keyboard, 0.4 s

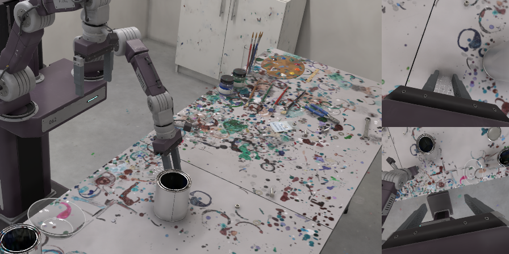R -202 725 1328, 0 100 0, -53 0 -85, 110. L 61 1079 1402, 27 95 -14, -47 0 -88, 40. Camera 1095, 6 53 84, 99 -11 0

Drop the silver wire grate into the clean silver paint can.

L> a3 r14 w2 i2 q8 j6 z36
